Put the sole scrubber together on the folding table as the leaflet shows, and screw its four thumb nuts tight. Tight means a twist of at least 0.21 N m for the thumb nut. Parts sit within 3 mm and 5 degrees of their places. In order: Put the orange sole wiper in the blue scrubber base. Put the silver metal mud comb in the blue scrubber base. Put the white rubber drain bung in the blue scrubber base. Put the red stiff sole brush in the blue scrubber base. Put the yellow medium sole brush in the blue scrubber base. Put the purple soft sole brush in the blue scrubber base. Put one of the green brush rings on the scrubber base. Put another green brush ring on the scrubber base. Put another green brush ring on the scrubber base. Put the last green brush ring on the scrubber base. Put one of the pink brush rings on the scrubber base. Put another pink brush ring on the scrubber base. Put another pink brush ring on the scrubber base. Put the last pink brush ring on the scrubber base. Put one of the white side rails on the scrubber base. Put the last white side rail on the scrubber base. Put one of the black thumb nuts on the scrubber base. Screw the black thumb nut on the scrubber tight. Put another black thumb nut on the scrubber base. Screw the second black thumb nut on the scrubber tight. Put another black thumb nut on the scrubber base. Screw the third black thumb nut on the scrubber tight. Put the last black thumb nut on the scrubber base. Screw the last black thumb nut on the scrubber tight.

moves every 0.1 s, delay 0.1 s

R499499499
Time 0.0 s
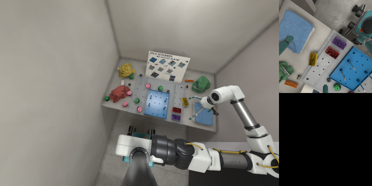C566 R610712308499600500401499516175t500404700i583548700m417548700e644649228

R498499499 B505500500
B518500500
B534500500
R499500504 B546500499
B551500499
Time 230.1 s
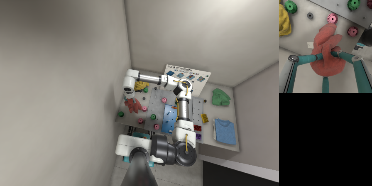C566 R484725333500600499467499406006t500495699i509505700m490506700e570663330

R502501520
R502502520
R501503519
R501507517
R501510514
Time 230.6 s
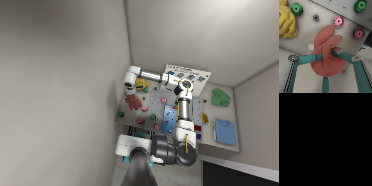C566 R485726342500600499467499406006t500495699i509505700m490506700e571663330

R501515509
R500518505
R500520501
R499520500
R499520499
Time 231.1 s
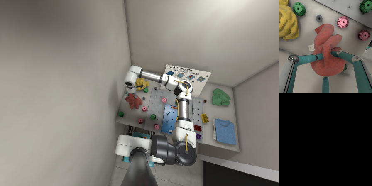C566 R486733345500600499467499406006t500495699i509505700m490506700e571666330

R499519499
R499519497
R498518495
R498518491
R498517488
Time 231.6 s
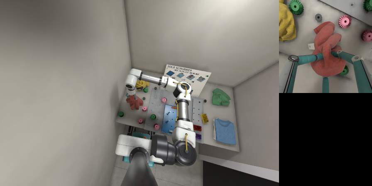C566 R485741344500600499467499406006t500495699i509505700m490506700e571671329

R498516487
R498516486
R498516486
R498515487
R498515486
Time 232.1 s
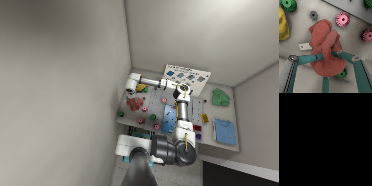C566 R485748340500600499467499406006t500495699i509505700m490506700e572674328

R498514486
R498514487
R498512489
R498510490
R498508491
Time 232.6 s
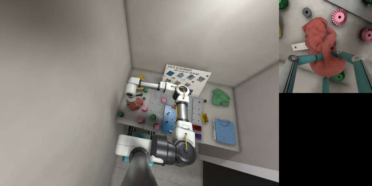C566 R485754335500600499467499406006t500495699i509505700m490506700e572678327

R498506493
R498505495
hold
R499501498
hold
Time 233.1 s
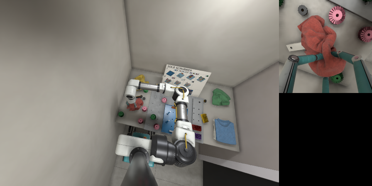C566 R484757333500600499467499406006t500495699i509505700m490506700e571680326

hold
hold
R498501498
R498504496
R498507494
R498509492
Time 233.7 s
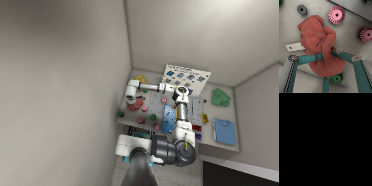C566 R484757332500600499467499406006t500495699i509505700m490506700e571680326

R498510491
R497511490
R497513489
R497513489
R498512489
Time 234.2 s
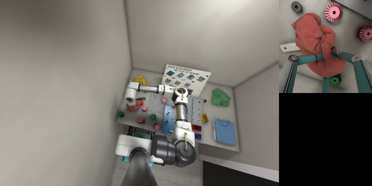C566 R484762329500600499467499406006t500495699i509505700m490506700e571683325

R498510491
R498509492
R498508493
R498506494
R498504495
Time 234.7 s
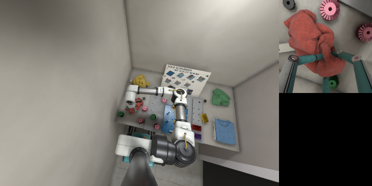C566 R483766326500600499467499406006t500495699i509505700m490506700e570685325

hold
hold
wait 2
Rt500527487i464479480m536479480
Rt500511493i480488489m521488489
Rt500482500i508505498m493504498
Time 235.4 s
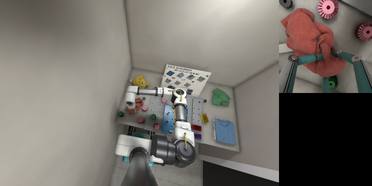C566 R483767325500600499467499406006t500495699i509505700m490506700e570686325

Rt500465501i526515500m475514500
Rt500463501i529519500m472517500
Rt500477500m477513500
Rt500494500i508505500m493504500
Rt500501500i500500501
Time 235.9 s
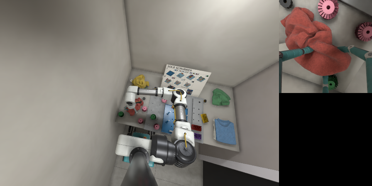C566 R483767325500600499467499406073t500456699i537522699m463521699e570686325

Rt500505500i493496500m508496500
Rt500512498i484490497m516491497
Rt500517497i479487495m521488495
Rt500512498i486492497m514492497
Rt500507500i494497500m506497500
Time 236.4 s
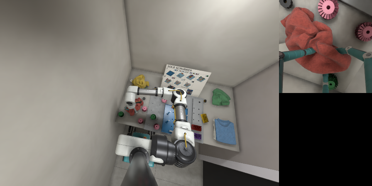C566 R483767325500600499467499406045t500468698i524513697m477514697e570686325

Rt500503501m500500502
Rt500501501i501501502m499501502
Rm499500502
Rt500500501i502501501m499500501
Rt500500501m499500501
Ri501500501
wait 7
R499494499m499500500
R500489500
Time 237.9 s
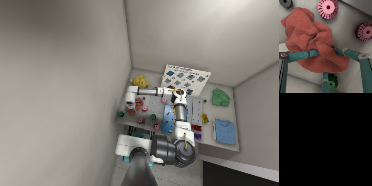C566 R483767325500600499467499406035t500475699i521512699m480511699e570686325

R500482500
R500478500
R500473499
R500469500
R500469500
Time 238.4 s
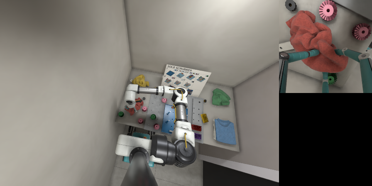C566 R483758325500600499467499406036t500475699i521512699m479512699e571682326

R501471500
R500475500t500494501i506504501m494504501
R501479501t500489501i511507501m489507501
R500484500t500484500i515509500m486509500
R499488500m489506500
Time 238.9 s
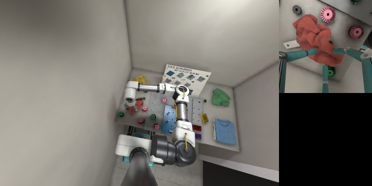C566 R484749325500600499467499406053t500467700i528516700m472516700e571678327

R499492500
Rm498501500
hold
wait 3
R499500500t500499500i501500500
R501498507501498500500t500494500i506503500m495503500
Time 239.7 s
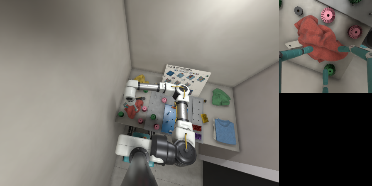C566 R484747325500600499467499406072t500458699i537521699m463521700e571676328

R503496515502496500500t500488500i510506500m490506500
R507492526503492500500t500484500i514508500m486509500
R510490535503490500500t500486500i512507500m487508500
R512488542504488501500
R513487547505486501500
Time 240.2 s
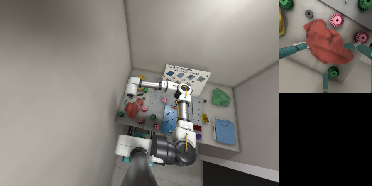C566 R487744336500600502477502403109t500439699i553530699m447531700e575672328

R514487550506485501500
R514487552506485500500
R514489553506484500500
R513492553506484500500
R514496553507482499500
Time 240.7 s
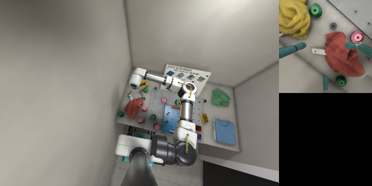C566 R493740358498600509498509400111t500438699i553531699m446531700e579667327

R514500553507481499500
R514503553507480498500
R514505552507480498500
R512506549507481498500
R511505544507483498500
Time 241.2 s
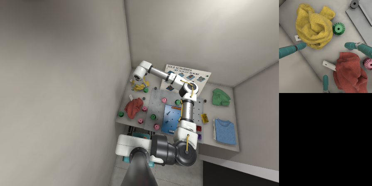C566 R499741380496598517525517405111t500438699i553531699m446531700e580665327

R509504537506486498500
R507502531505488499500
R505502524504491499500
R503501518503493499500
hold
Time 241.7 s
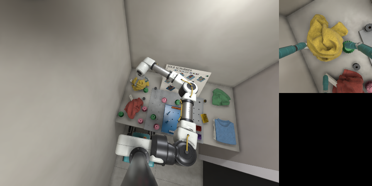C566 R502742393495597522540522411111t500438699i553531699m446531700e579665327

R500500505
R499499501
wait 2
R499504500
R499510502
R499518504
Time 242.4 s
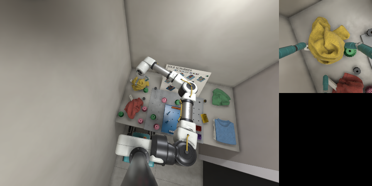C566 R502743395495597523542523412111t500438699i553531699m446531700e579665327

R498523505
R498528506
R498531507
R499534508
R498535508
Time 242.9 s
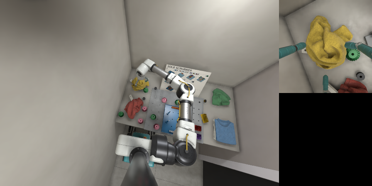C566 R502752398495597523542523412111t500438699i553531699m446531700e576670327

R498532507
R498529506
R499524506
R498520505
R498515503
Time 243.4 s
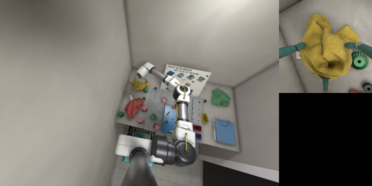C566 R502766401495597522542523412111t500438699i553531699m446531700e571678327

R498510502
R499506501
hold
hold
hold
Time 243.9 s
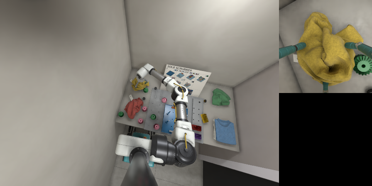C566 R501770402495597523542523412111t500438699i553531699m446531700e570679327

hold
Rt500506500i495497500m504497500
hold
Rt500506500
Rt500506500i495497500m504498500
Rt500505500m504498500
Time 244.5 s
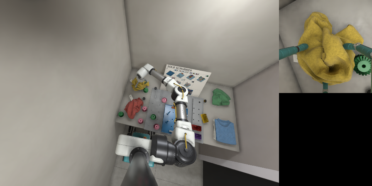C566 R501770402495597523542523412099t500445699i548528699m450528700e570679327

Rt500505500i496497500m504498500
Rt500505500i496498500m504498500
Rt500505500i496498500m504498500
Rt500505500i495498500m504497500
Rt500505500i496498500m504497500
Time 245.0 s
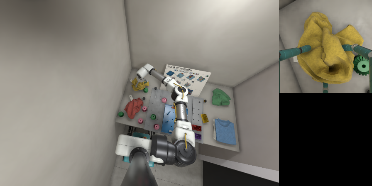C566 R501770402495597523542523412085t500453699i542524699m456526700e570679327

Rt500505500i496497500m504497500
Rt500505500i496497500m504498500
Rt500505500i496497500m505498500
Rt500505500i496498500m504498500
Rt500505500i496498500m504498500
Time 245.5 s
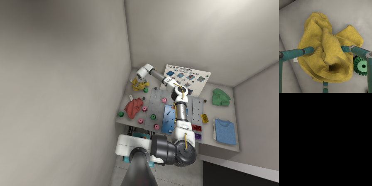C566 R501770402495597523542523412070t500461699i536521699m462522700e570679327

Rt500505500i496498500m504497500
Rt500505500i496498500m504497500
Rt500505500i496497500m504497500
Rt500505500i496497500m505497500
Rt500505500i496497500
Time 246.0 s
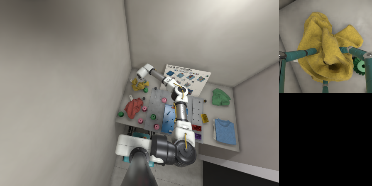C566 R501770402495597523542523412056t500469699i530517700m467519700e570679327

Rt500505500i495498500m505497500
Rt500505500i495498500m505497500
Rt500505500i495497500m505497500
Rt500505500i496497500m505497500
Rt500505500i496497500m505497500
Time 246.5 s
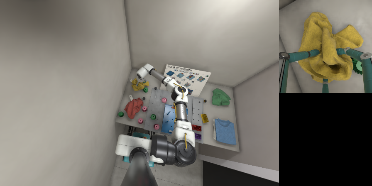C566 R501770402495597523542523412043t500476699i525514700m473515700e570679327

Rt500505500i495497500m505497500
Rt500505500i495497500m505497500
Rt500505500i495497500m506497500
Rt500505500i495497500
Rt500505500i495497500m506497500
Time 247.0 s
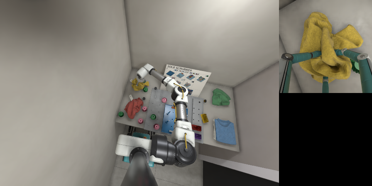C566 R501770402495597523542523412029t500483700i519511700m479512700e570679327

Rt500506500i494497499m506496499
Rt500506500i494497499m506496499
Rt500506499i494497499m506496499
Rt500507499i495496499m506496499
Rt500507499i495496499m506496499
Ri495496499m506496499
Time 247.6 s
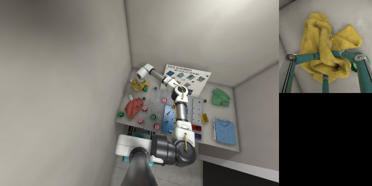C566 R501770402495597523542523412017t500489700i514509700m484509700e570679327

Rt500502499i494496499m507496499
Rt500501499
Rt500503499i497498499m503498499
Rt500514495i485491493m515491493
Rt500524491i473484487m528484487
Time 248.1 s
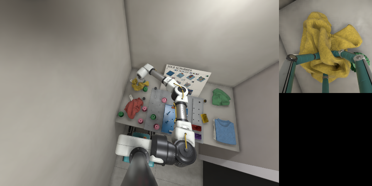C566 R501770402495597523542523412015t500490700i513508701m486508701e570679327

R499496499t500530486i464479481m536479480
R499493499i466480482
R499488499
R499484499t500526488m534479482
R499480498
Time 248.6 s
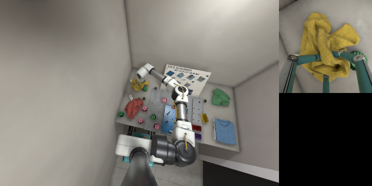C566 R501769402495597523542523412008t500495698i510507699m489508699e570678327

R499478498
R499477498
R499477498
R499477498
R498477498
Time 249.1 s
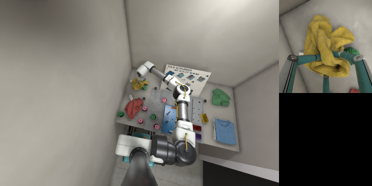C566 R502760402495597523542523412008t500495699i510507699m489508699e573674328

R498477497
R498478497
R498477497
R498477498
R498479498
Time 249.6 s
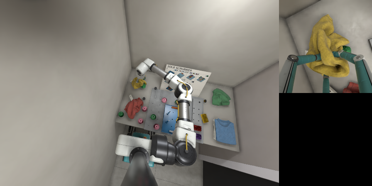C566 R501751401495597523542523412008t500495699i510507699m489508699e574669328

R498481498
R498484498
R498486498
R498489498
R498491498
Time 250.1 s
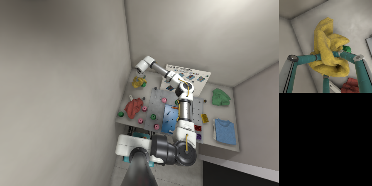C566 R501745401495597523542523412008t500495698i510507699m489508699e574666329

hold
hold
hold
hold
hold
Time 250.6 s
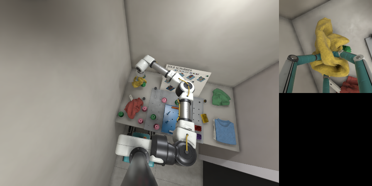C566 R500743400495597523542523412008t500495698i510507699m489508699e574666329

hold
hold
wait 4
R499498499
R500495499
R502492499
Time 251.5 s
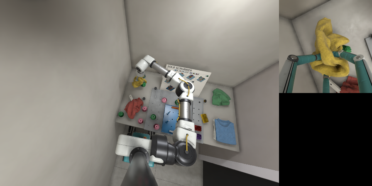C566 R500743400495597523542523412008t500495698i510507699m489508699e574666329

R503487499
R505483499
R506480499
R508479499
R511481499
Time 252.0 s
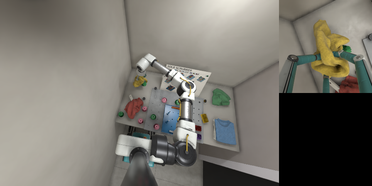C566 R502739400495597523542523412008t500495699i510507699m489508699e576663328

R515483500
R519487500
R521490499
R521494499
R521496499
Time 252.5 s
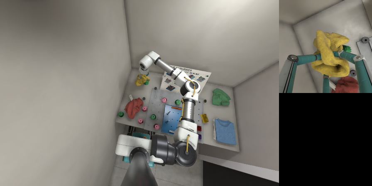C566 R509733401495597523542523412008t500495698i510507699m489508699e582660327

R521497500
R521497500
R522497500
R522496500
R522496500
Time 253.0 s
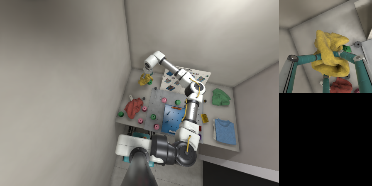C566 R519732401495597523542523412008t500495698i510507699m489508699e590660324

R522496500
R520497500
R518497500
R515497500
R512497500
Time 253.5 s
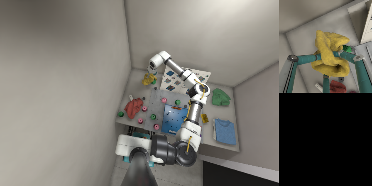C566 R527731401495597523542523412008t500495698i510507699m489508699e594660322

R509497499
R506498499
hold
hold
hold
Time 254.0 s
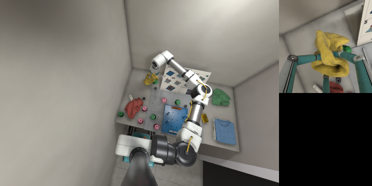C566 R531731401495597523542523412008t500495698i510507699m489508699e596660320

hold
hold
hold
hold
hold
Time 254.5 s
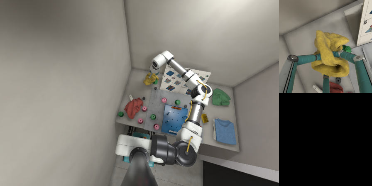C566 R531731401495597523542523412008t500495698i510507699m489508699e596660320

hold
hold
hold
hold
hold
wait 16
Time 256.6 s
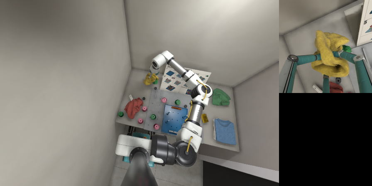C566 R531731401495597523542523412008t500495698i510507699m489508699e596660320

hold
hold
hold
hold
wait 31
R497498499500497500500
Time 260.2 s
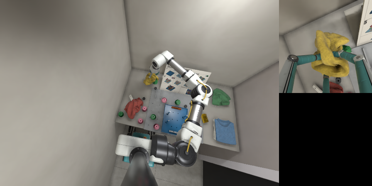C566 R531731401495597523542523412008t500495698i510507699m489508699e596660320

R494498498500494499500
R491497498501490498500
R488497498501488497500
R486497498501485496500
R484497498501484496500
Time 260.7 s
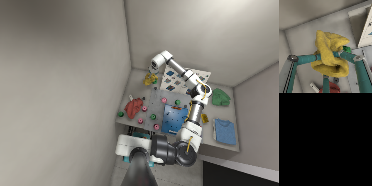C566 R528730401494597523553522418008t500495698i510507699m489508699e595659321

R483497498501482496500
R483497498501482496500m534479482
R483497497501482496500
R483498497501482495500
R483498496501482495500
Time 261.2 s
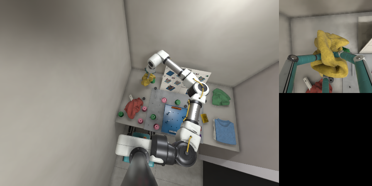C566 R521730401494597522573519434008t500495698i510507699m488507699e591658323

R484498496501482495500
R484498496501482496500
R484498497501482496500
R484498497501482496500
R484497497501482496500
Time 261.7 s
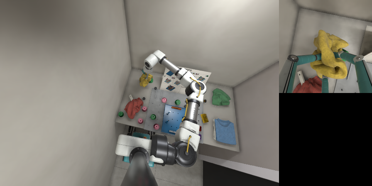C566 R515730400495597522588515455008t500495698i509508699m487506699e587658325

R484497497501482496500
R485498497501482496500
R487498497501482496500
R489498497501482495500
R492498497501482495500
